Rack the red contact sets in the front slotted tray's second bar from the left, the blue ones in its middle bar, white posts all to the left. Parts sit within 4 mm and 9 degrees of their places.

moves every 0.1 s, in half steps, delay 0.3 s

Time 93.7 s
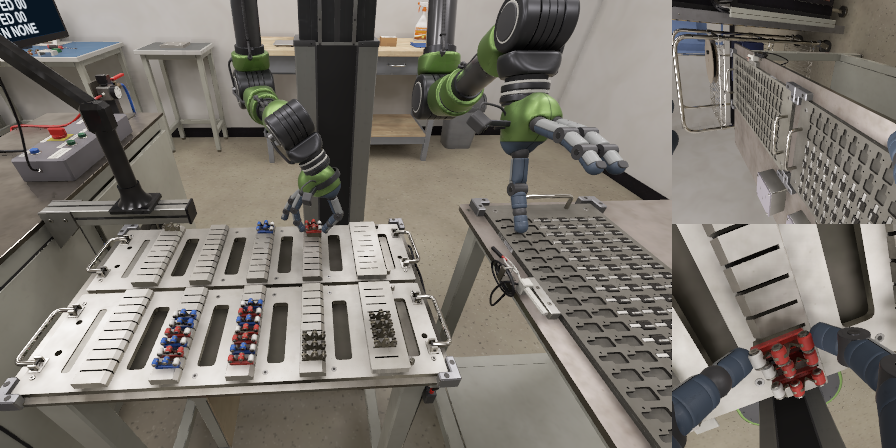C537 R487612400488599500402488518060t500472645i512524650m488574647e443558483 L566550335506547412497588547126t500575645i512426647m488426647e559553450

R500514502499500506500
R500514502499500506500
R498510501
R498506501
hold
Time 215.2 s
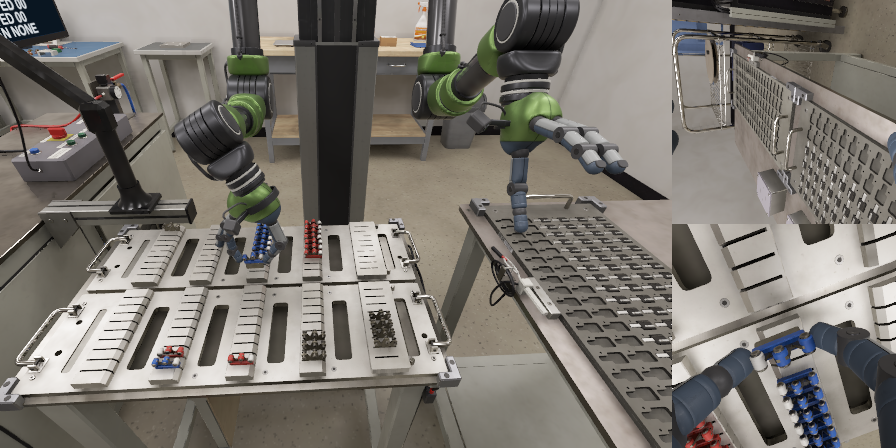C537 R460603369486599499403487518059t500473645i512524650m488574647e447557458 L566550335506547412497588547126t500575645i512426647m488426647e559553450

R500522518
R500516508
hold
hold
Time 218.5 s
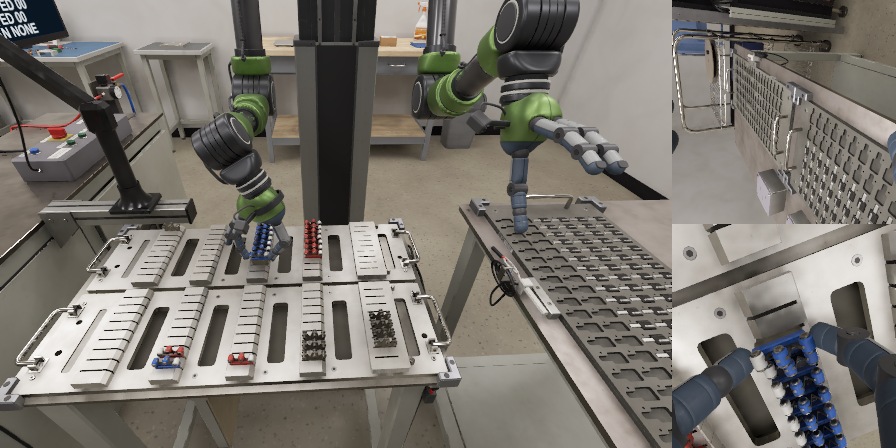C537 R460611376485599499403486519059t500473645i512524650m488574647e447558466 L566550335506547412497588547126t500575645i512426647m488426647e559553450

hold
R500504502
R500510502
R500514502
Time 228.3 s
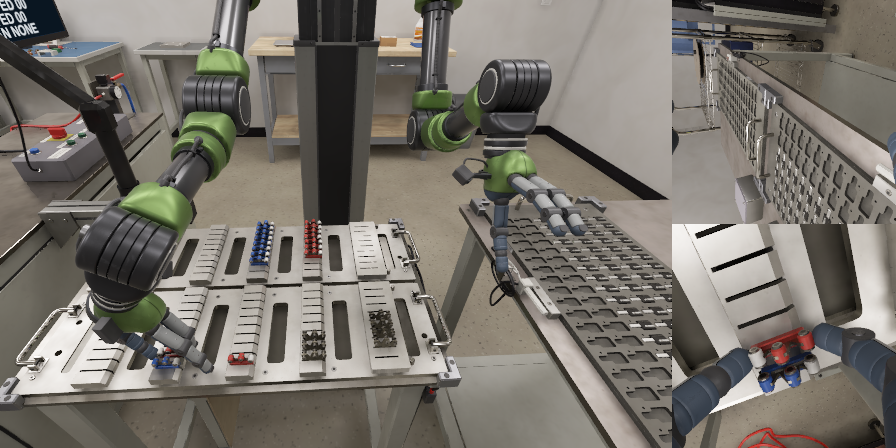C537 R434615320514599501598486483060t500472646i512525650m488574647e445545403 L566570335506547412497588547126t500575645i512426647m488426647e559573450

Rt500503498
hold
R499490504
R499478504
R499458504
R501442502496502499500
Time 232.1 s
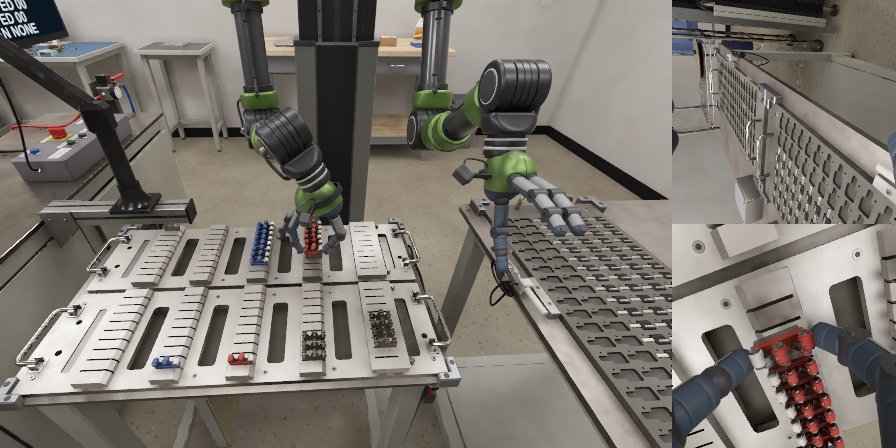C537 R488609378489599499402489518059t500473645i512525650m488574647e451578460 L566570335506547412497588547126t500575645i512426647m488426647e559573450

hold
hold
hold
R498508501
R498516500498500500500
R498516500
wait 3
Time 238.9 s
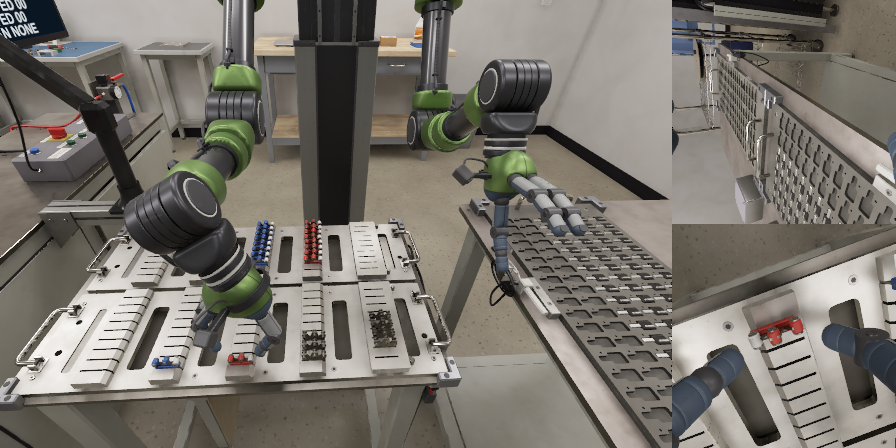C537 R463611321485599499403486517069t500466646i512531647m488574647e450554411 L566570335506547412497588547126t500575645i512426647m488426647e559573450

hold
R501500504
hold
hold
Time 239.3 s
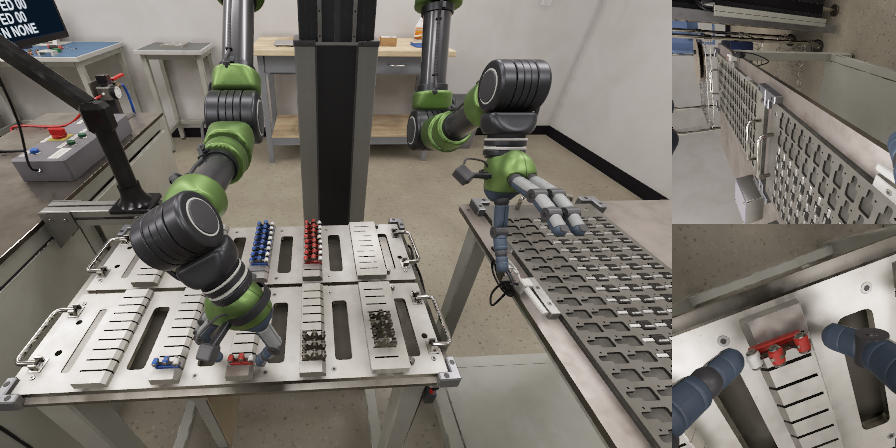C537 R463615320485599499403486517069t500466646i512531647m488574647e450553410 L566570335506547412497588547126t500575645i512426647m488426647e559573450

Rt500506500i500494500
R500498502i500497501
Rt500505500i500497501
Ri500497501
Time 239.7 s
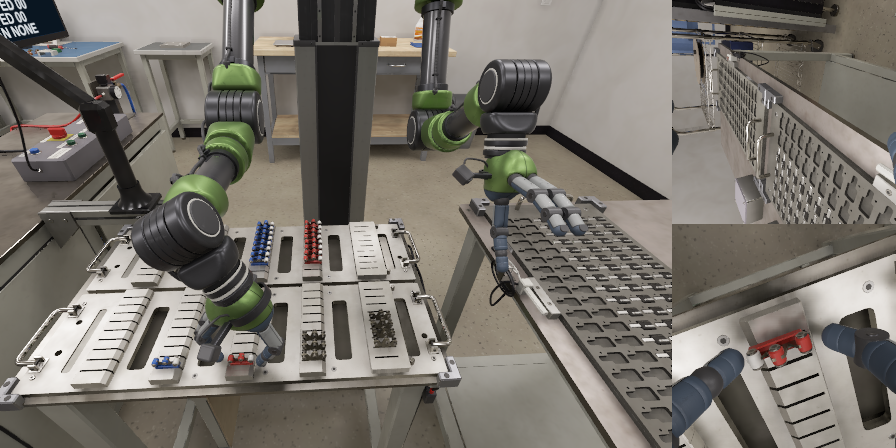C537 R463615321485599499403486517069t500467646i512531647m488574647e450554411 L566570335506547412497588547126t500575645i512426647m488426647e559573450

Ri500497501
Ri500497501
Ri500497501
Rt500501499i500497501
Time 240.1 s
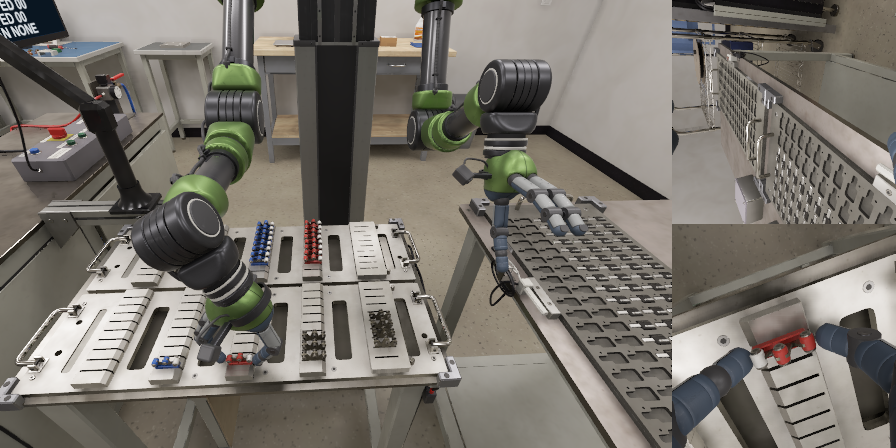C537 R463615321485599499403486517061t500472646i512527648m488574647e450554411 L566570335506547412497588547126t500575645i512426647m488426647e559573450

Rt500502499i500496501
Ri500495500
Rt500503500
hold
hold
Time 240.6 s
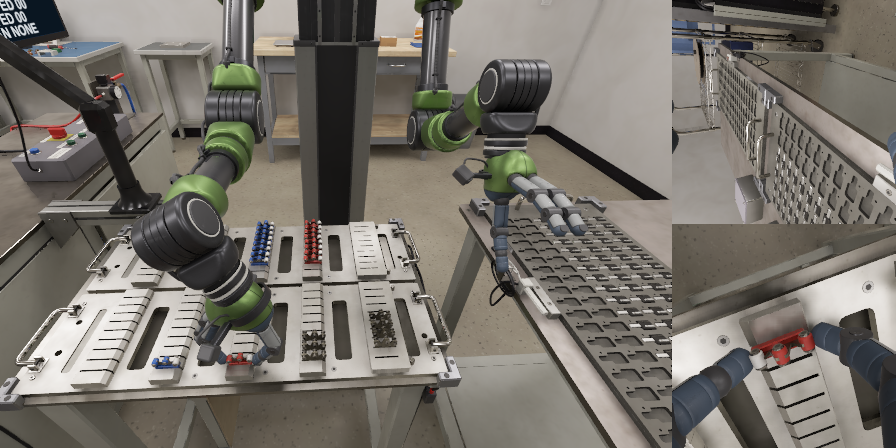C537 R463615321485599499403486517060t500473645i512525650m488574647e450554411 L566570335506547412497588547126t500575645i512426647m488426647e559573450

R500490502
R500480502
R500462502
R501450504
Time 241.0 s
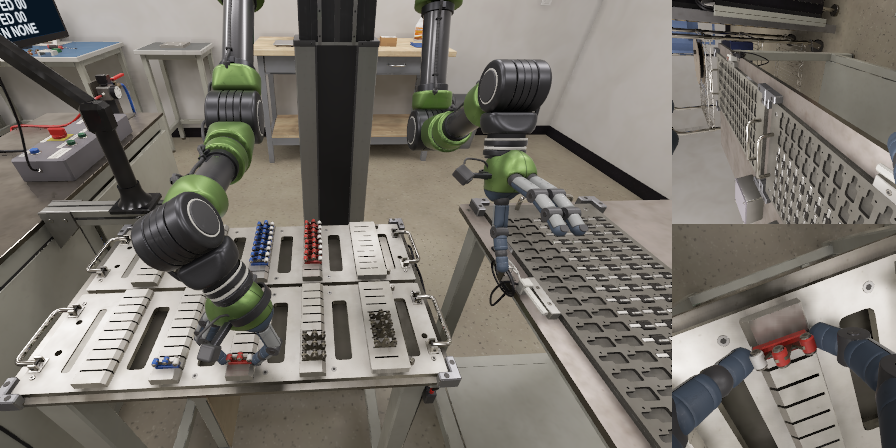C537 R463615321485599499403486517059t500473646i512524650m488574647e450554411 L566570335506547412497588547126t500575645i512426647m488426647e559573450

R505444512
R511450525
R521464548
R532480571
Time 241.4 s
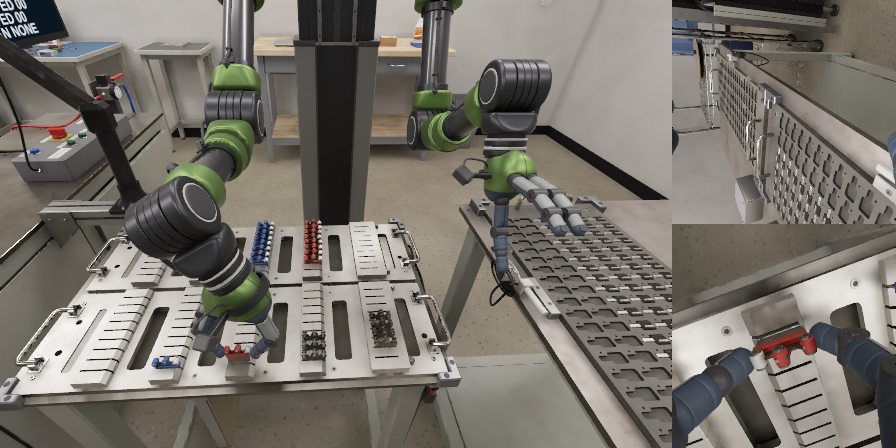C537 R463608321485599499403486517059t500473646i512524650m488574647e450554411 L566570335506547412497588547126t500575645i512426647m488426647e559573450

R544492593500500498500
R551496607
R553498615
R554498618
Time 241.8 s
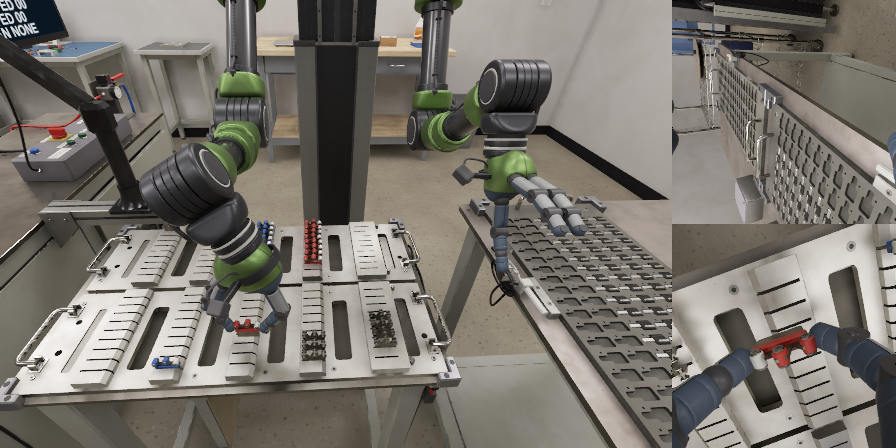C537 R468603331486599499403486517059t500473646i512524650m488574647e451561420 L566570335506547412497588547126t500575645i512426647m488426647e559573450

R554500618502502499500
R553500613
R547500604
R542502592
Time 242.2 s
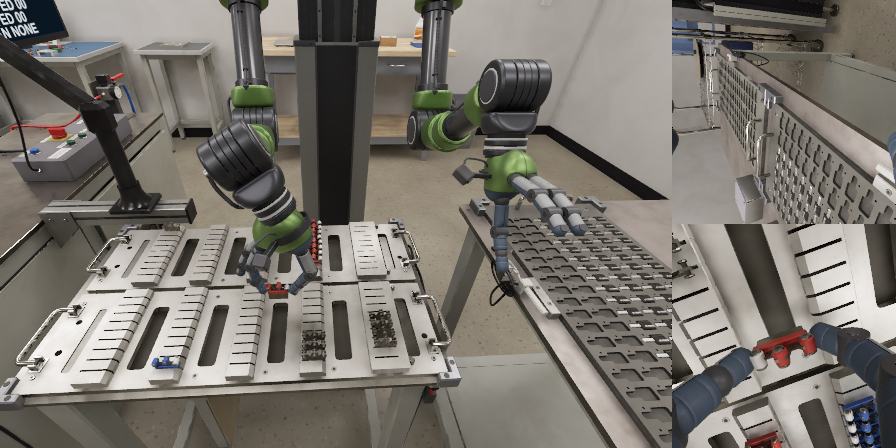C537 R478603351486599499402487517059t500473646i512524650m488574647e454570436 L566570335506547412497588547126t500575645i512426647m488426647e559573450

R534508576
R529514560
R519520541
R512524527
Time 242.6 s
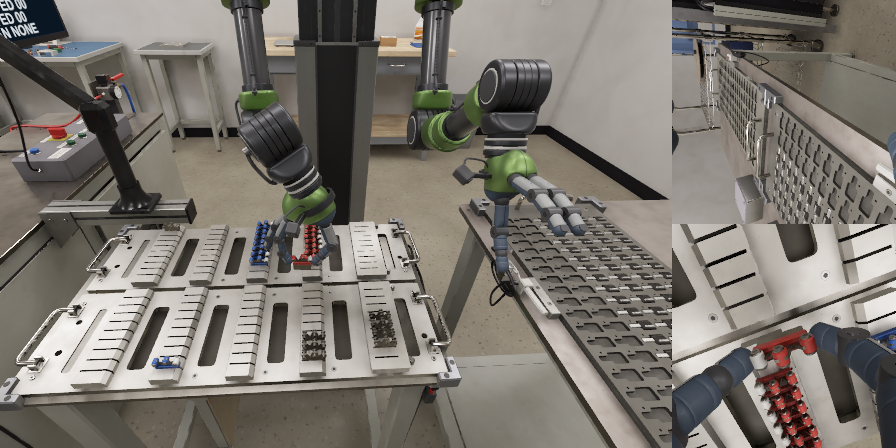C537 R486603367487599499403487518059t500473646i512524650m488574647e454575449 L566570335506547412497588547126t500575645i512426647m488426647e559573450

R507522516
R502516509
hold
hold
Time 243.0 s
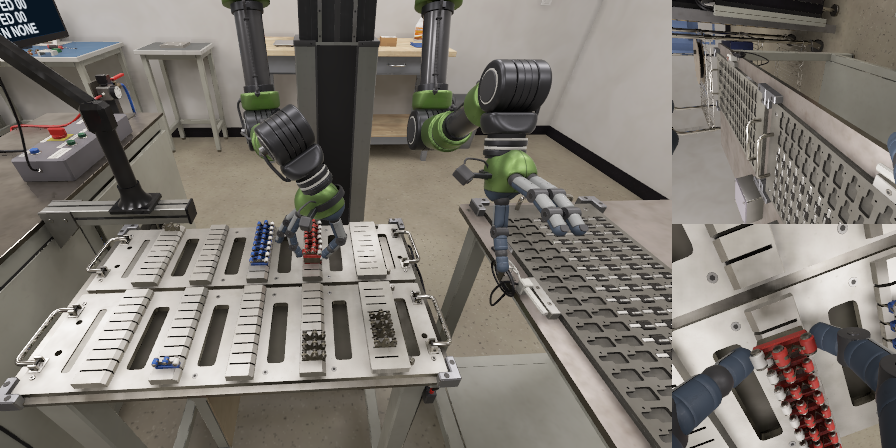C537 R489607373487599500403487518059t500473646i512524650m488574647e453576454 L566570335506547412497588547126t500575645i512426647m488426647e559573450

hold
hold
hold
hold
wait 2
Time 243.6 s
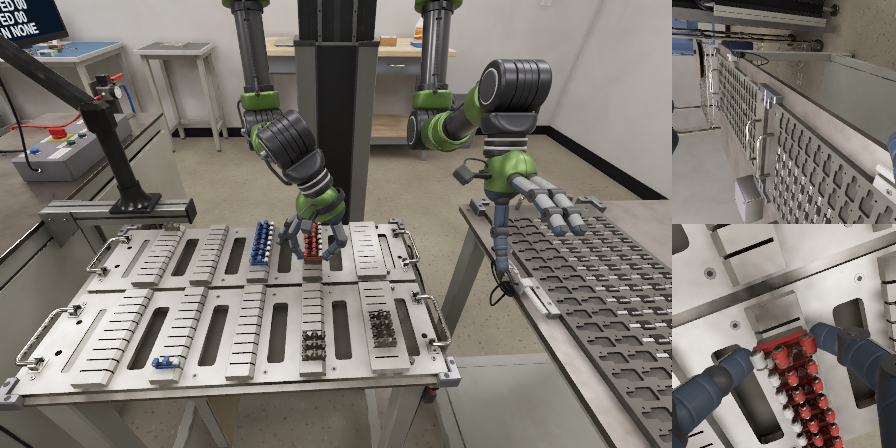C537 R489608373487599500403487518059t500473646i512524650m488574647e453577455 L566570335506547412497588547126t500575645i512426647m488426647e559573450

hold
R502510500498500500500
R502520500
R501520502
R500510502
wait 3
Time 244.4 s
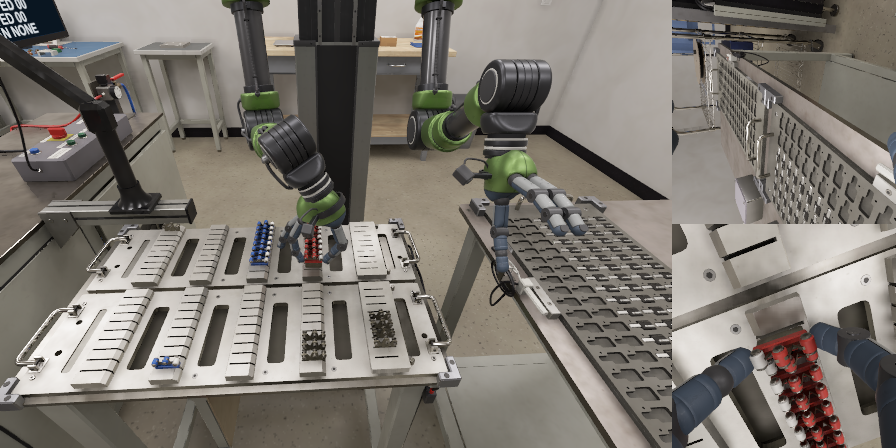C537 R489611373487599499402487518059t500473646i512524650m488574647e453577456 L566570335506547412497588547126t500575645i512426647m488426647e559573450

hold
hold
hold
R502498500502500500500
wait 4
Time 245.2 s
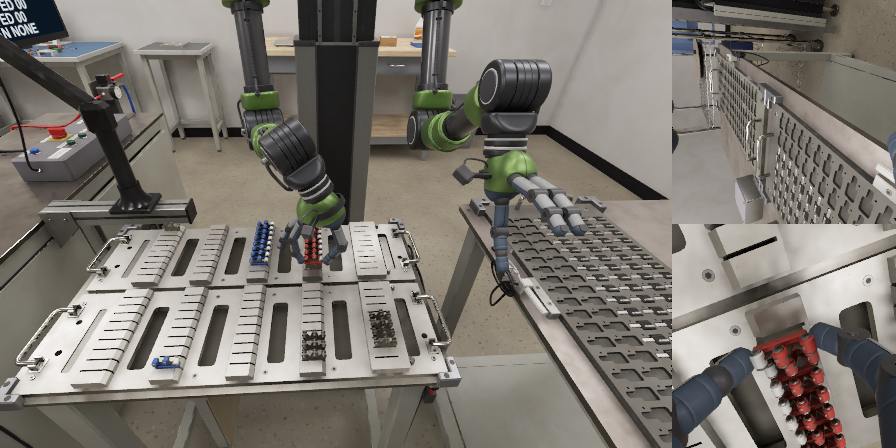C537 R489611373487599500403487518059t500473646i512524650m488574647e453577455 L566570335506547412497588547126t500575645i512426647m488426647e559573450

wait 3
R500504502
R500506502
R500506502
hold
hold
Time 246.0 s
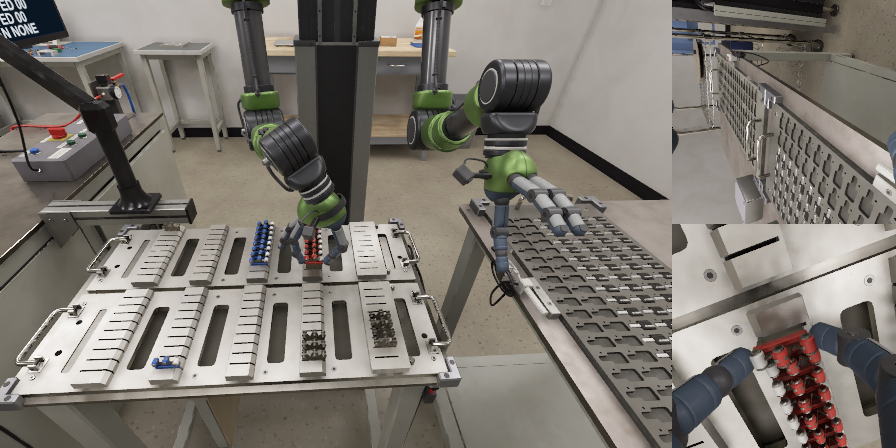C537 R489612373487599500403487518059t500473646i512524650m488574647e453577455 L566570335506547412497588547126t500575645i512426647m488426647e559573450

hold
R498504501500500498500
R498510501501500496500
R496514501500500492500
R496514501500500490500
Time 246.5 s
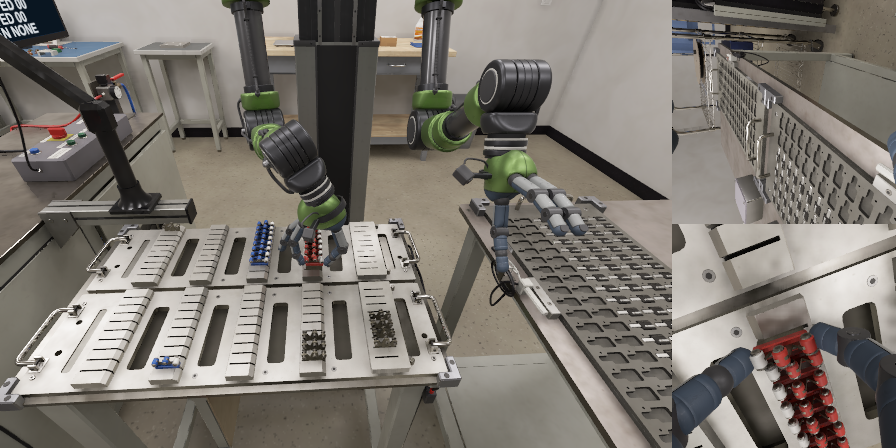C537 R489612373487599500403487518059t500473646i512524650m488574647e453577455 L566570335506547412497588547126t500575645i512426647m488426647e559573450

R498510501
R498508501
hold
hold
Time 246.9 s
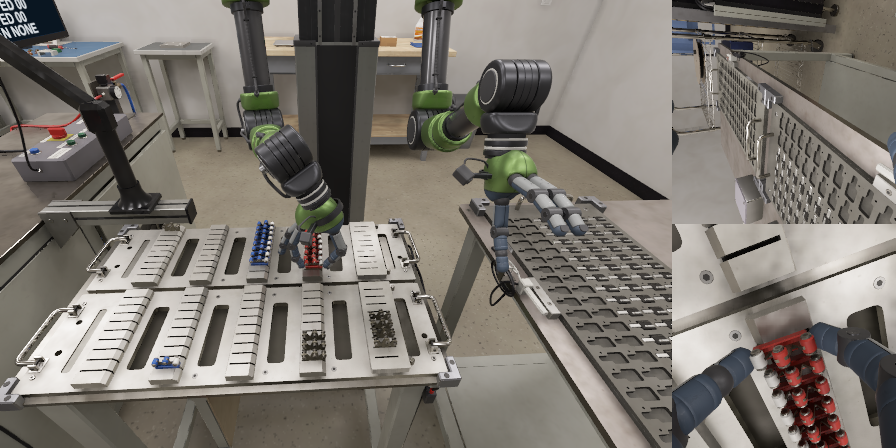C537 R489615373491600501402491518059t500473646i512524650m488574647e452577457 L566570335506547412497588547126t500575645i512426647m488426647e559573450

hold
Rt500493500i500506500
hold
Rt500493500i500506500
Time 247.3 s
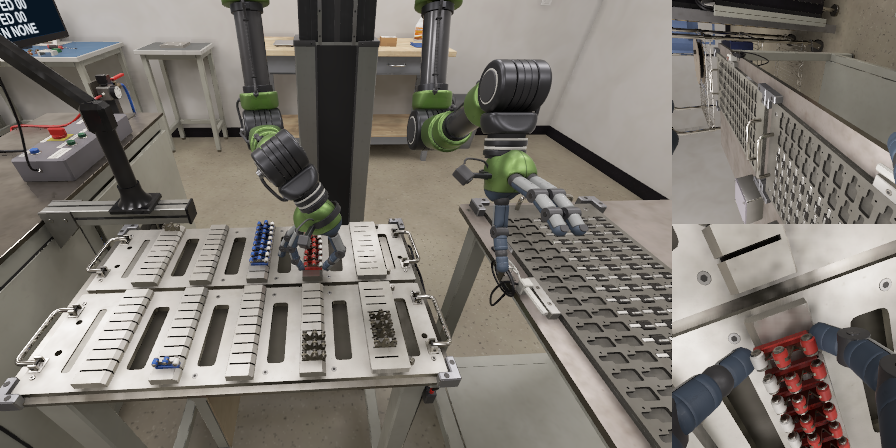C537 R489616373492600501402492518058t500474646i512524650m488574647e452577457 L566570335506547412497588547126t500575645i512426647m488426647e559573450

Rt500495500i500503499
Rt500498500i500503499
Ri500503499
Rt500501500i500503499
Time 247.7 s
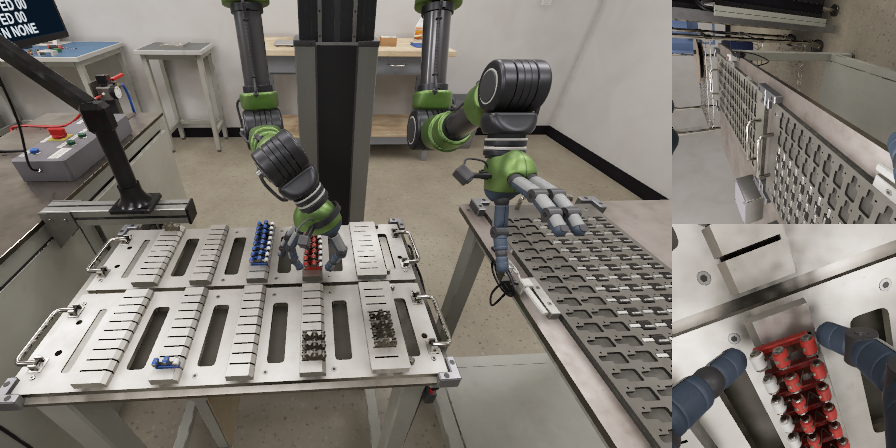C537 R489616373492600501402492518068t500467646i512530650m488574647e452577457 L566570335506547412497588547126t500575645i512426647m488426647e559573450

Ri500502499
Ri500501499
Ri500500499
Ri500499499
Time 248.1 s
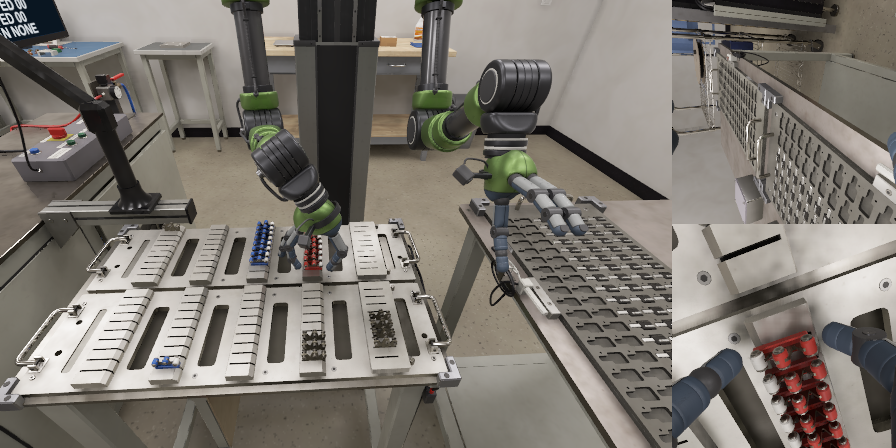C537 R489616373492600501402492518071t500466646i512533648m488574647e452577457 L566570335506547412497588547126t500575645i512426647m488426647e559573450

Ri500498499
hold
R500498502
R500492502
R500484502
R500470502
R498458501
R491454494
R481458483
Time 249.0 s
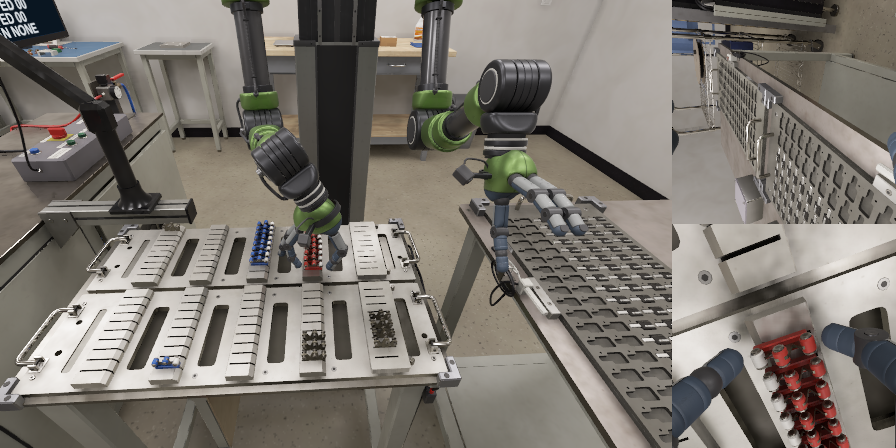C537 R489614373492600501402492518070t500466646i512531647m488574647e452577456 L566570335506547412497588547126t500575645i512426647m488426647e559573450

R463472465
R445484446500500502500
R427492427
R416496419499500504500
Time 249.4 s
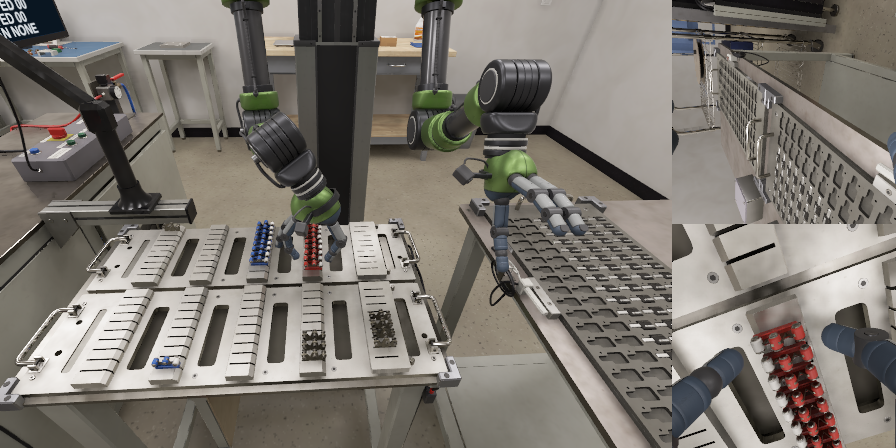C537 R487607371492600500402492518070t500466646i512531647m488574647e452576453 L566570335506547412497588547126t500575645i512426647m488426647e559573450

R410498411499500504500
R408498411
R409498409499500504500
R409498409499498504500
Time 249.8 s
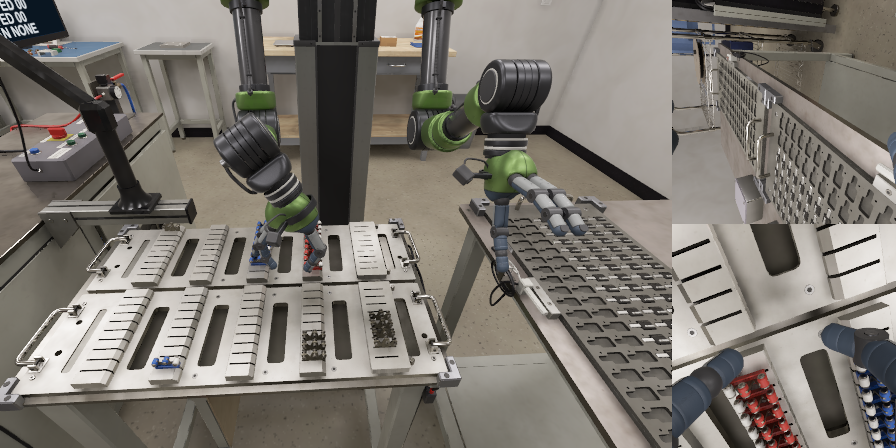C537 R476606361491600500402491518070t500466646i512531647m488574647e451574445 L566570335506547412497588547126t500575645i512426647m488426647e559573450

R409498409499498506500
R408498411
R410498411497500503500
R413496414497500503500
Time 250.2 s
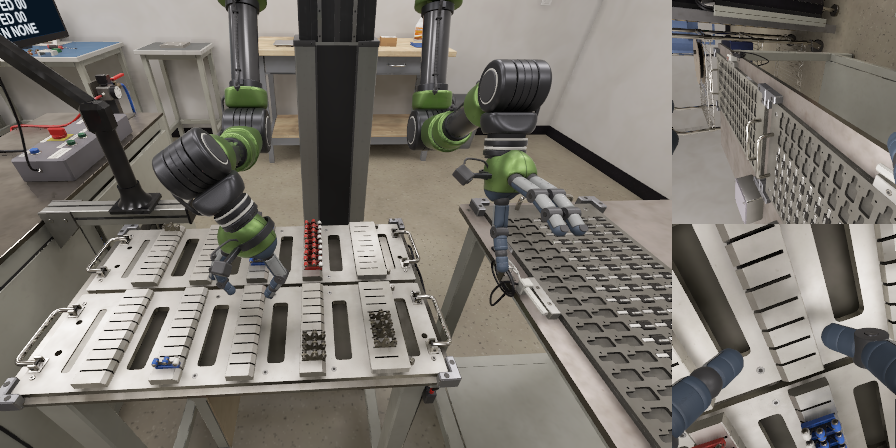C537 R458606343489599501402489517070t500466646i512531647m488574647e446566428 L566570335506547412497588547126t500575645i512426647m488426647e559573450

R423498424497500503500
R437500438
R455512456
R470522472498500501500
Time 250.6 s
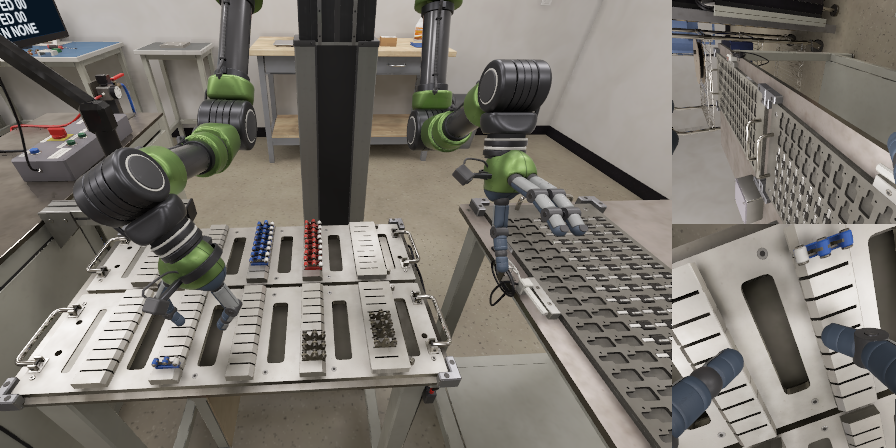C537 R443606327487599500402487517070t500466646i512531647m488574647e440557414 L566570335506547412497588547126t500575645i512426647m488426647e559573450

R486534489
R495538497
R500536502
R500526502
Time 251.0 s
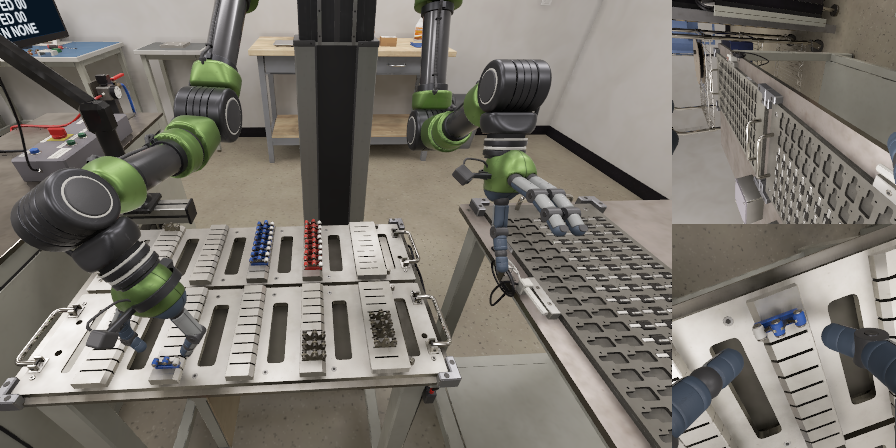C537 R435609319486599500402486517070t500466646i512531647m488574647e437551408 L566570335506547412497588547126t500575645i512426647m488426647e559573450

hold
hold
hold
Rt500507500i500494500
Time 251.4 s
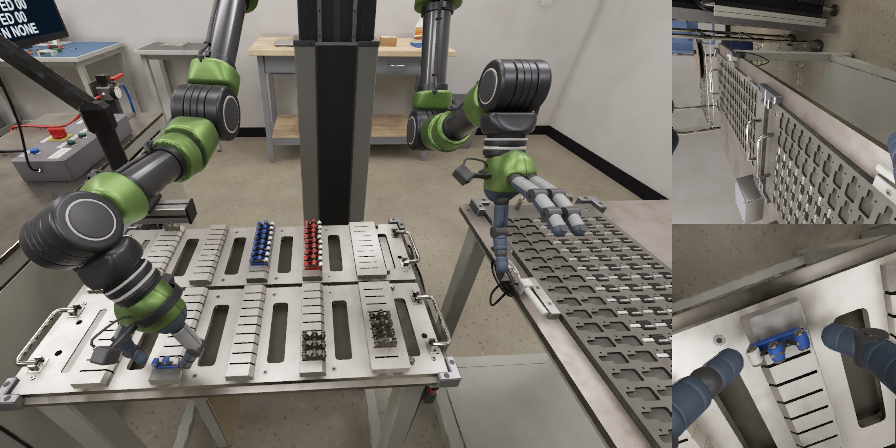C537 R434615319486599499402486517070t500466646i512531647m488574647e437550408 L566570335506547412497588547126t500575645i512426647m488426647e559573450

Ri500497501
Ri500497501
R501498502i500497501
hold
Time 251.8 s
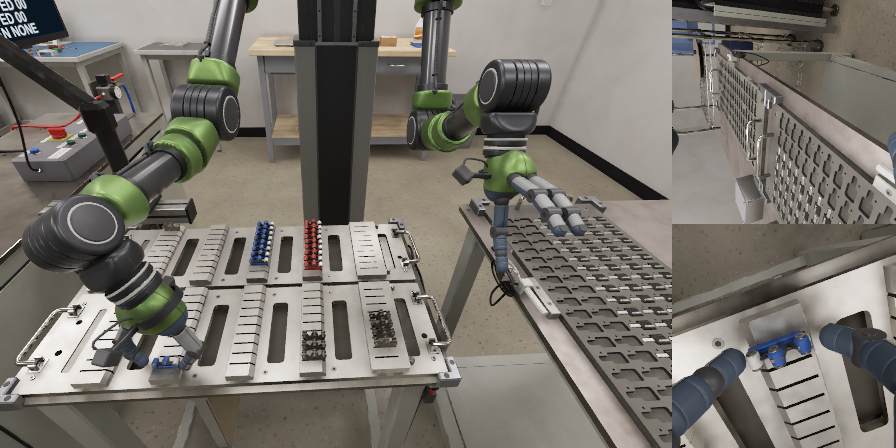C537 R434615319486599499402486517063t500471646i512528647m488574647e437550408 L566570335506547412497588547126t500575645i512426647m488426647e559573450

Ri500496501
hold
Rt500501500
Ri500496501
Rt500502499i500496500
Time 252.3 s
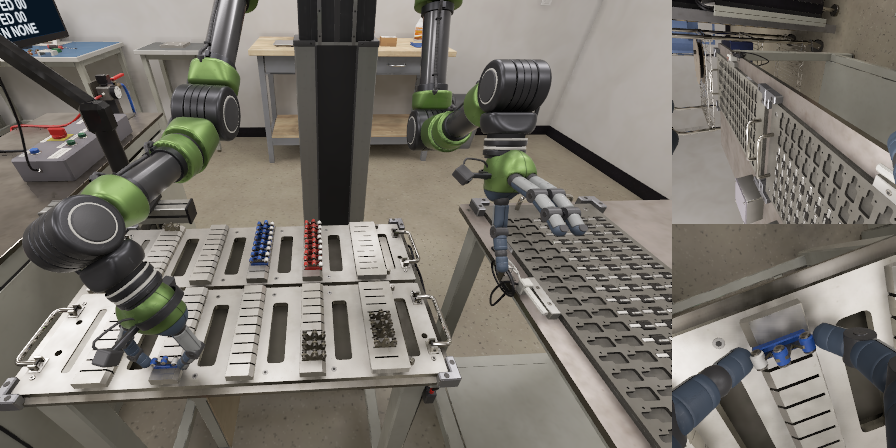C537 R434615319486599499402486517061t500472646i512525649m488574647e437550408 L566570335506547412497588547126t500575645i512426647m488426647e559573450

Rt500503499i500496500
hold
hold
R501490502
R501480502
